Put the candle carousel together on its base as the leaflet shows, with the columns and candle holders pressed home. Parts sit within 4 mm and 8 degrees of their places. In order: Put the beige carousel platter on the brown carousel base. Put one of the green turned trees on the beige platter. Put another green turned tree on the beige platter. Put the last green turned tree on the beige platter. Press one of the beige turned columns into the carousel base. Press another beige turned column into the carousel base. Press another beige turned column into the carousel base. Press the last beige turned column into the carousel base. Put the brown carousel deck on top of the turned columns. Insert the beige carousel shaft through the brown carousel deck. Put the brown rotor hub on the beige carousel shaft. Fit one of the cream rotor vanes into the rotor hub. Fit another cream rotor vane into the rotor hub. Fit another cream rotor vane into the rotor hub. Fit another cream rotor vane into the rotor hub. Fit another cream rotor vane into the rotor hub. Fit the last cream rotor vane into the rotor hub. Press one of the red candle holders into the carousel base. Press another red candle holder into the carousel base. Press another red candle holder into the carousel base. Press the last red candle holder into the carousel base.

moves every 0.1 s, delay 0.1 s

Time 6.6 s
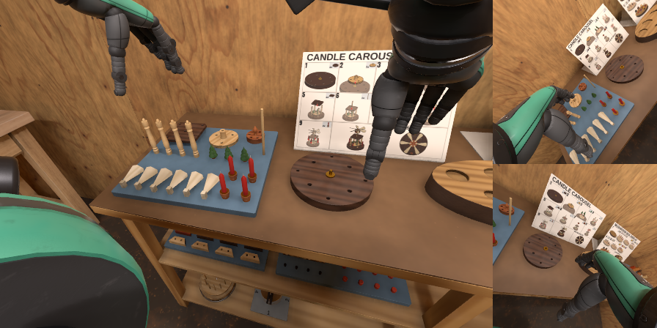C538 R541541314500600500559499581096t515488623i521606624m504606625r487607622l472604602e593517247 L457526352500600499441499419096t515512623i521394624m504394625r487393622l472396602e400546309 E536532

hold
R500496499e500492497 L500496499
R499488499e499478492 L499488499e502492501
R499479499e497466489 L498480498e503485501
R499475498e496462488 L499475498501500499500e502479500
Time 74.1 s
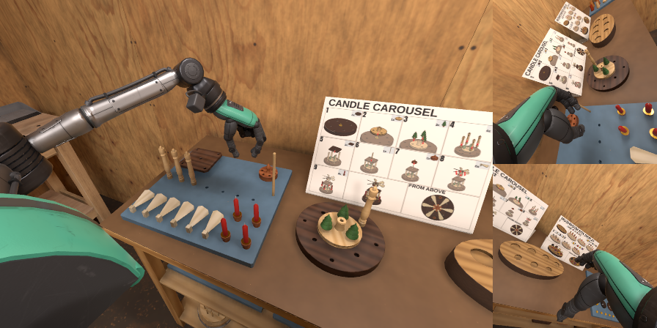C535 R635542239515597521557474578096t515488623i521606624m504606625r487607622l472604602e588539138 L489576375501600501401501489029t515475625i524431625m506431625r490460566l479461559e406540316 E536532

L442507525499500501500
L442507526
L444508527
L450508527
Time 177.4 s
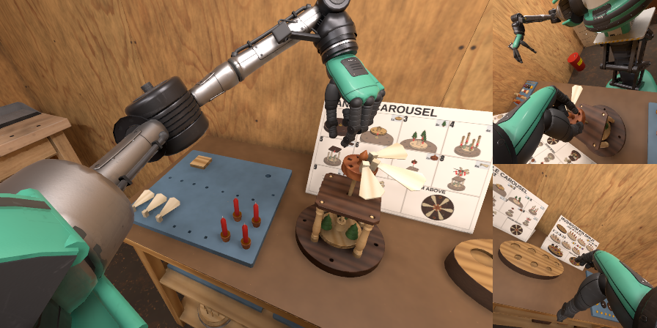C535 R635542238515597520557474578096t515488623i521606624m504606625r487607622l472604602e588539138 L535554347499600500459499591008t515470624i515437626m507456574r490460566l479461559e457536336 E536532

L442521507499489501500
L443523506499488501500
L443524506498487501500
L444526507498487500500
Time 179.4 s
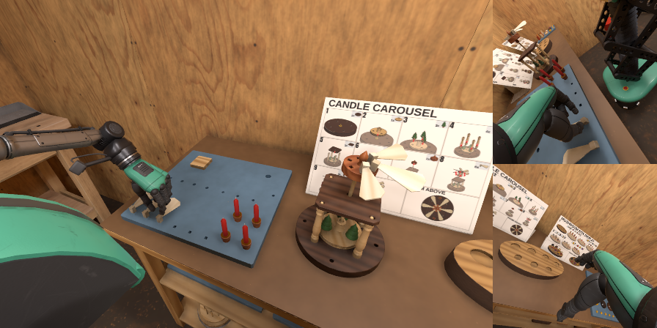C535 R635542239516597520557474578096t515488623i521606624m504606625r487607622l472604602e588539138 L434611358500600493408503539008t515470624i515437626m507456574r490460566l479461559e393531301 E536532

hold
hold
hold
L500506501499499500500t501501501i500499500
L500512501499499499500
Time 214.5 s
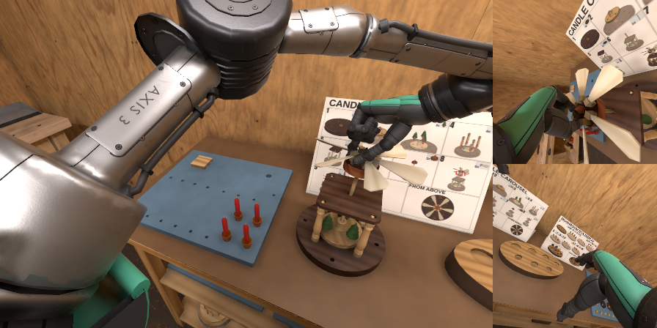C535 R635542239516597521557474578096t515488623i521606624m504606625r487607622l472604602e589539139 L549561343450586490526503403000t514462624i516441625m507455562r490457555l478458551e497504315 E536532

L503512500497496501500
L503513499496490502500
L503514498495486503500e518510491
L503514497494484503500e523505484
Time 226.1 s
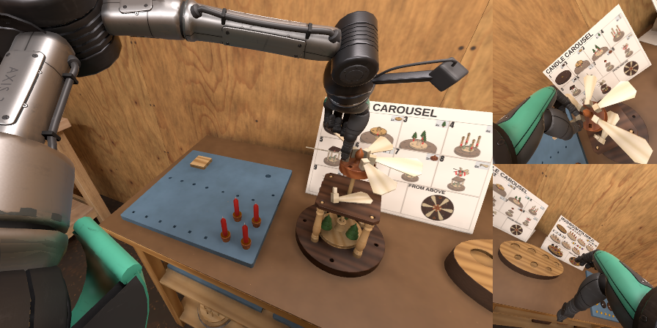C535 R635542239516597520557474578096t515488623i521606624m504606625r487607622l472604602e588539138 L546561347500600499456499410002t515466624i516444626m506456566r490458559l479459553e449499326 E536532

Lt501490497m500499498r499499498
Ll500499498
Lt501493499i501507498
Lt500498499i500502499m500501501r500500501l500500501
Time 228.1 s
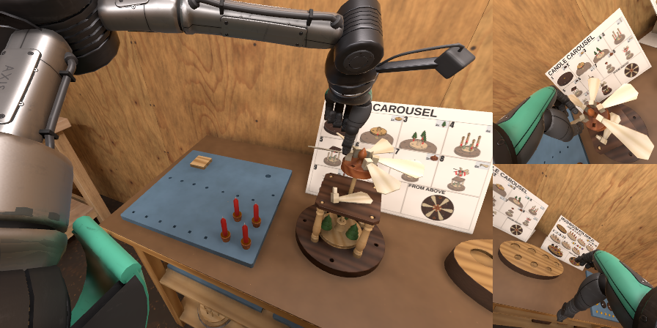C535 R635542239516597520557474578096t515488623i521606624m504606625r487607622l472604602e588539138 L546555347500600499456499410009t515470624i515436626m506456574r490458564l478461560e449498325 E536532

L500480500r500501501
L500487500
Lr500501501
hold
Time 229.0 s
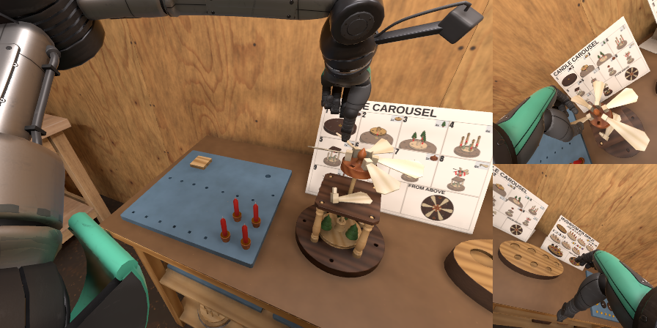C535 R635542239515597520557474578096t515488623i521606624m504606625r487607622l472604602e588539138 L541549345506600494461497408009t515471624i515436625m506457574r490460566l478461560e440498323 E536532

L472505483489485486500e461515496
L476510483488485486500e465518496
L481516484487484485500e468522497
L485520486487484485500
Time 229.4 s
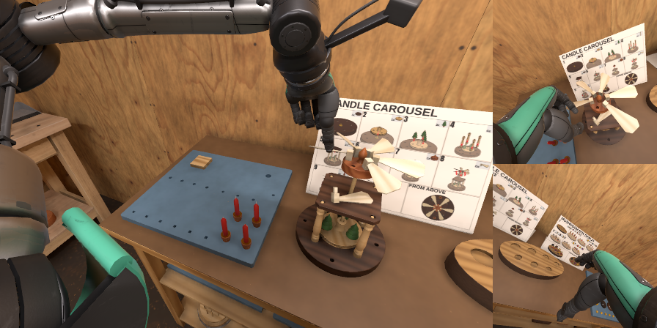C535 R635542239515597521557474578096t515488623i521606624m504606625r487607622l472604602e588539138 L531552337530594482481487403010t515471624i515435626m506457574r490460566l478461560e424506322 E536532

L489523489487484486500
L493526492487484486500
L498528498487484485500
L502529505488484485500
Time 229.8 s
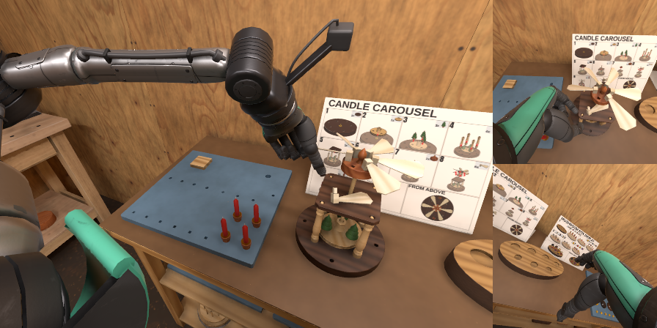C535 R635542239515597520557474578096t515488623i521606624m504606625r487607622l472604602e588539138 L528562333555580476500471404010t515471624i515435626m506457574r490460566l478461560e415517321 E536532

L505527513488485486500
L508524519489486487500
L508517520492488490500e500513504
L507510517494492493500e502511504
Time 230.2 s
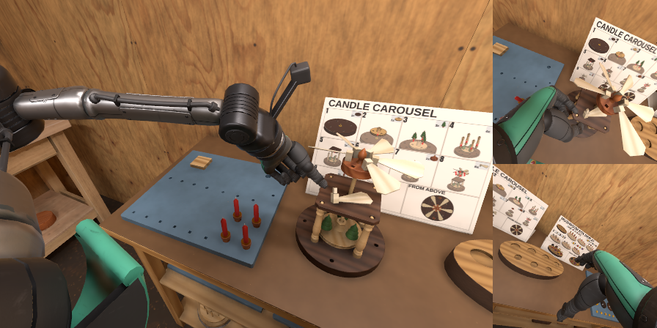C535 R635542239516597520557474578096t515488623i521606624m504606625r487607622l472604602e588539138 L532573339575563478513453413010t515471624i515435626m506457574r490460566l478461560e414524322 E536532

L504505510497496496500e500506502
L501501504e501503501
hold
hold
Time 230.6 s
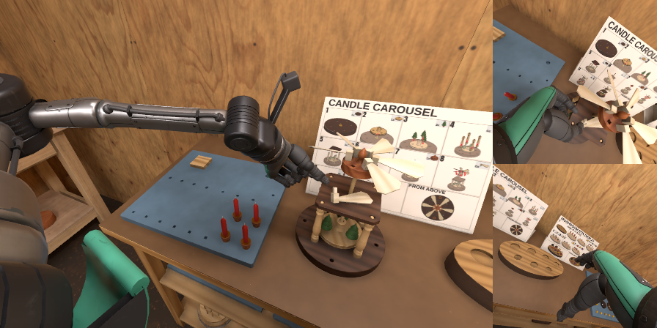C535 R635542239516597520557474578096t515488623i521606624m504606625r487607622l472604602e588539138 L533574342579558480515449415010t515471624i515435626m506457574r490460566l478461560e415526323 E536532

hold
hold
L505503498
L509507497
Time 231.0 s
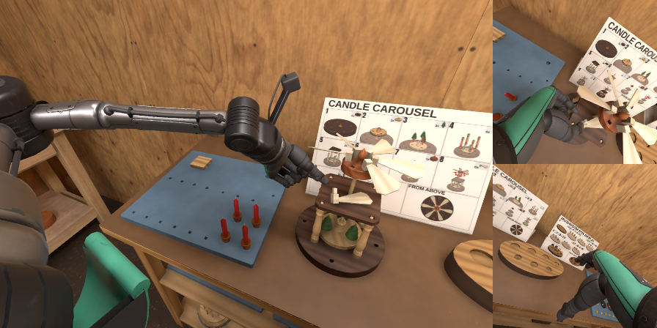C535 R635542239516597520557474578096t515488623i521606624m504606625r487607622l472604602e588539138 L534575342579558480515449415010t515471624i515435626m506457574r490460566l478461560e416526323 E536532

L511509497
L511509497
L511509497499500499500
L509508497
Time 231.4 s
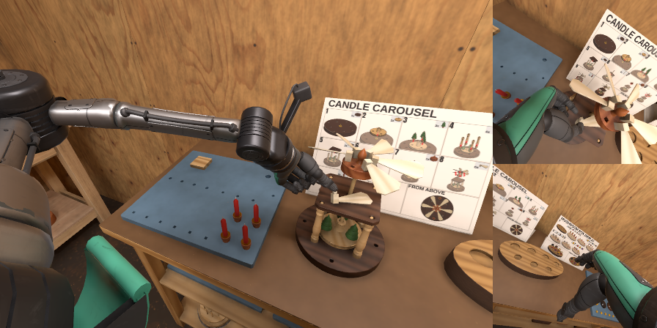C535 R635542239516597520557474578096t515488623i521606624m504606625r487607622l472604602e588539138 L539579341579558479515449415010t515471624i515435626m506457574r490460566l478461560e421525326 E536532

L505504498
L502501499
hold
hold
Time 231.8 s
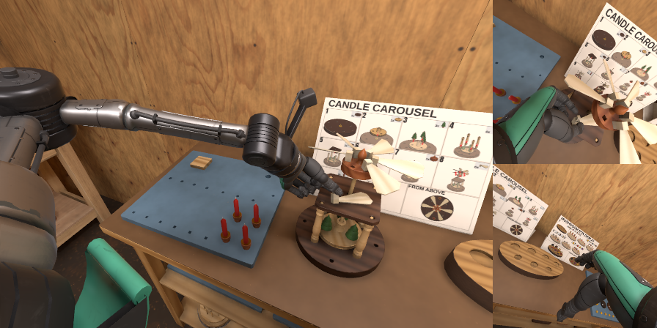C535 R635542239516597520557474578096t515488623i521606624m504606625r487607622l472604602e588539138 L540580340579557479515448416010t515471624i515435626m506457574r490460566l478461560e423525327 E536532

L499499500t500497500i500504500
Lt500495500i500506500
hold
L500499500t500495500i501506500
Lt500496500i501506500
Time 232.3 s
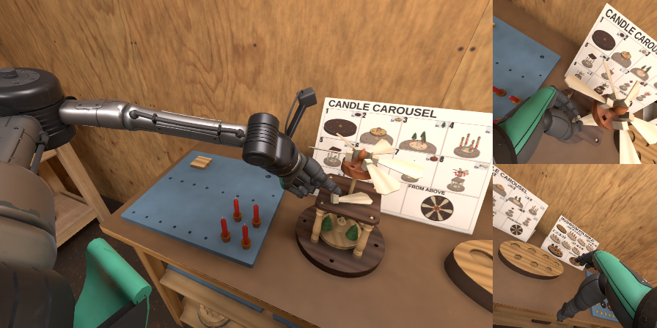C535 R635542239516597520557474578096t515488623i521606624m504606625r487607622l472604602e588539138 L540580340579557479515448416002t515466624i516441626m506457574r490460566l478461560e422525327 E536532

Lt500496500i501506500
Lt500496500i501506499
Lt500497499
Lt501493497i501508497m500500498r500499498l501500498
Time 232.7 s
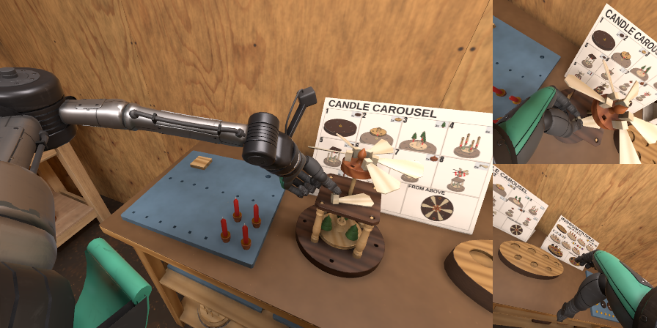C535 R635542239516597520557474578096t515488623i521606624m504606625r487607622l472604602e588539138 L540580340579557479515448416000t515464625i516445626m506457574r490460566l478461560e422525327 E536532

L500499500t502488495i502511495m500500497r500500497l501500497
Lm500500497
Li502511496m500500497r500500497l501500497
Lt501489497m500500497r500500497
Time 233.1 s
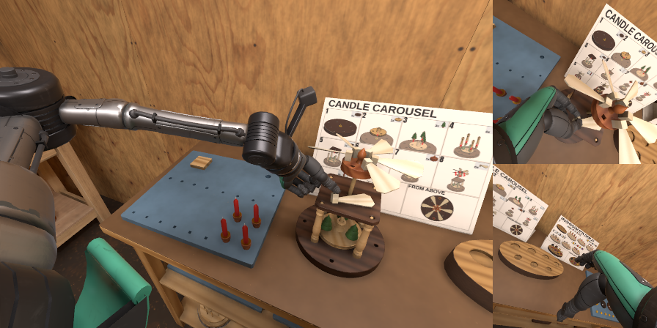C535 R635542239516597520557474578096t515488623i521606624m504606625r487607622l472604602e588539138 L540580340579557479515448416000t515463624i517446625m506457571r490460563l479461557e422525327 E536532

Lm500500497l501500498
L499499499i501512495m500500497r500500497l500500498
L497494497
L493488494499500500500m500500497r500499497l500500498
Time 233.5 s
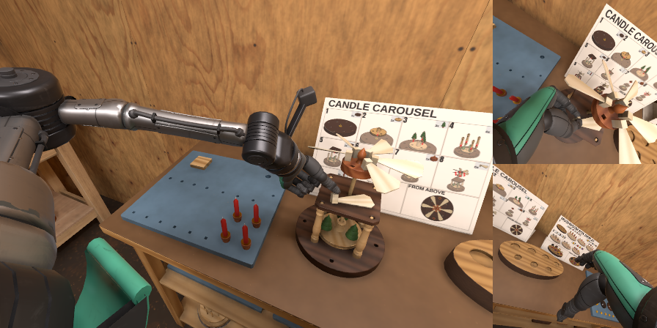C535 R635542239516597520557474578096t515488623i521606624m504606625r487607622l472604602e588539138 L540579340579557479515448416000t515463624i516446625m506457567r490460560l479461554e422525327 E536532

L485485488496500499500
L476482482494500499500t502489496i502511496m500500497r500499498l500499498
L471476484491500498500
L469471489489500498500
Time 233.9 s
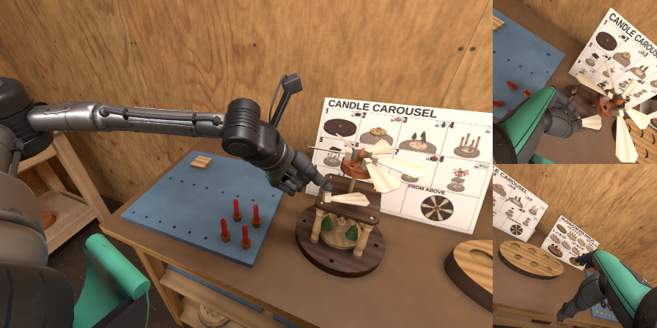C535 R635542239515597520557474578096t515488623i521606624m504606625r487607622l472604602e588539138 L531570334580554475514441420000t515463624i516446625m506456564r490459557l479460552e411528320 E536532

L472466498487500498500m500499498r500499499l500499499
L476463506486500498500
L479463515485500498500
L482463521485500497500i502512496r499499499l500499499
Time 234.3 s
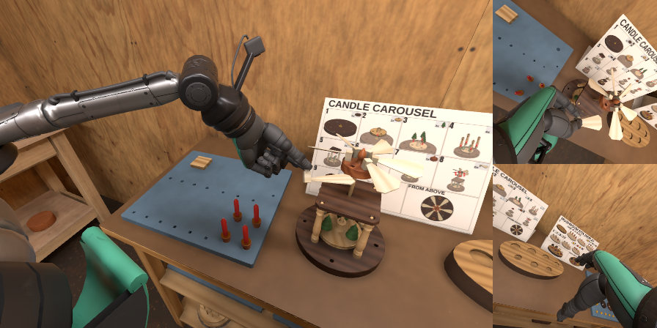C535 R635542239515597521557474578096t515488623i521606624m504606625r487607622l472604602e588539138 L520555335582545466513426434000t515463624i516446626m506455563r490458556l478459551e403532314 E536532

L485465526485499497500
L488466530485499497500
L491469533486500498500
L492474535487500498500e514483509
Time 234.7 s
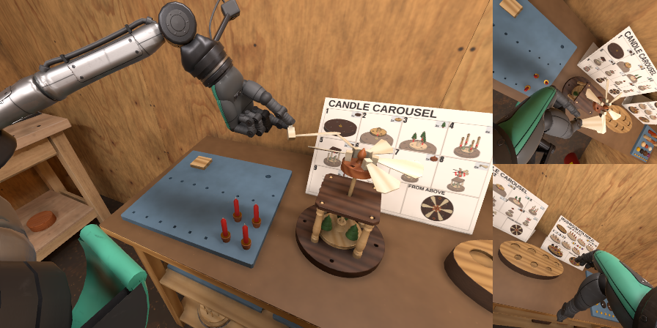C535 R635542239516597521557474578096t515488623i521606624m504606625r487607622l472604602e588539138 L514540348584534458511413452000t515463624i517446626m506455563r490458556l478458551e405528316 E536532

L494479538489499498500e516483511
L495483540491499498500e519484512
L498493533493500499500
L499498525496499499500
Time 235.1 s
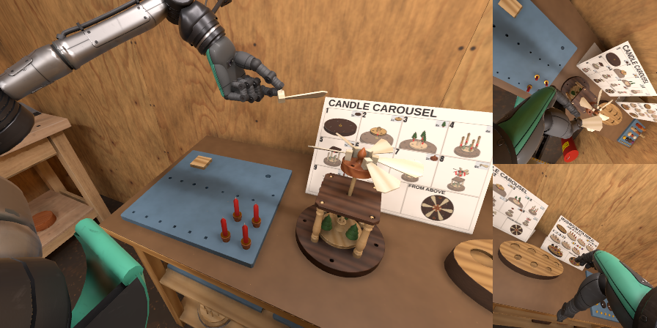C535 R635542239516597520557474578096t515488623i521606624m504606625r487607622l472604602e588539138 L512532363585526454509407465000t515463624i517446626m506455563r490458556l478458551e413521320 E536532

L499500514498499499500
hold
hold
L500500499
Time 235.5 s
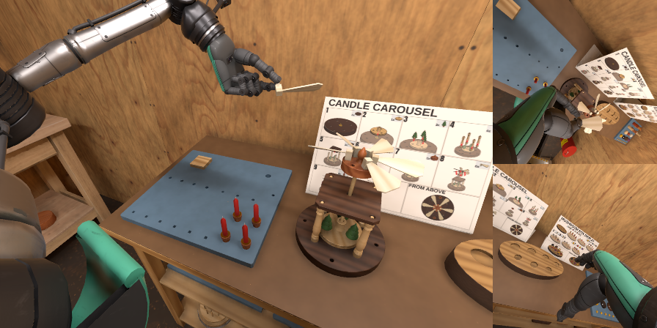C535 R635542239516597520557474578096t515488623i521606624m504606625r487607622l472604602e588539138 L512532367586524454509406467000t515463624i517446626m506455563r490458556l478458551e415520322 E536532

hold
hold
Rm500499500
Ri498500500m500485500r500492501l500498501
Ri496500500m500453485r500462496l502480507
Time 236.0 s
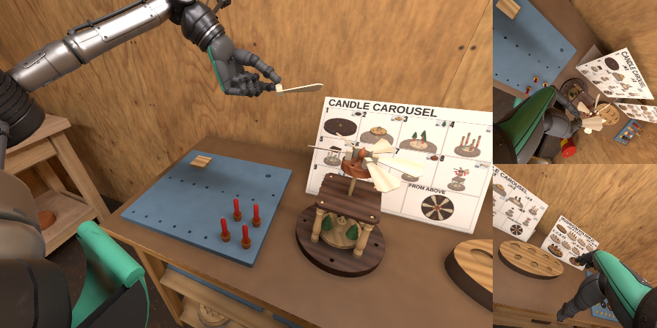C535 R635542239516597520557474578096t515488623i521606624m504603625r487605622l472604602e588539138 L512533367586524455509406467000t515463624i517446626m506455563r490458556l478458551e414520322 E536532

Ri495500500m501444465r502437470l505448498
Ri496500500m502456453r502445450l507437471
Rm502481463r502471454l505457452
Rr501494475
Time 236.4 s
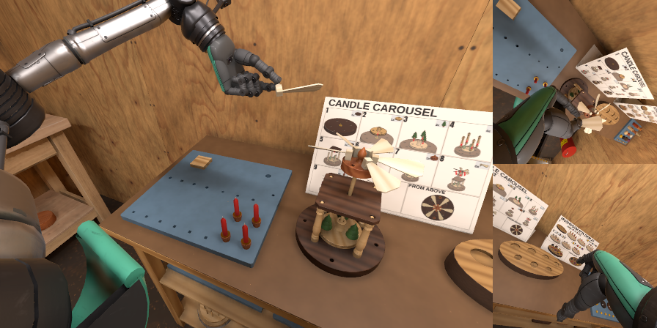C535 R635542239516597520557474578072t515488623i516605624m506545581r489540578l479538580e588539138 L512533367586524455509406467000t515463624i517446626m506455563r490458556l478458551e414520322 E536532

Rm501499494l500500481
Rr501500498
R497499505502499501500t500505501i500490501m500500499r500501495l501500498
R493497515504496502500t500511501i500484501
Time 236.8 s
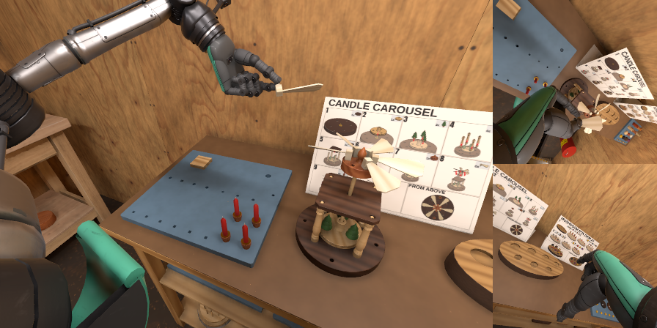C535 R635542239515596522557474578070t515489623i515603624m506544575r490540570l479539561e588539138 L512533367586524455509406467000t515463624i517446626m506455563r490458556l478458551e414520322 E536532

R488495525506494503500t500511501i500484501
R484494532507492505500t500513500i500487500r500500499
R478493538509490507500t500513500i500487500
R472492544512488510500t500513500i500487500
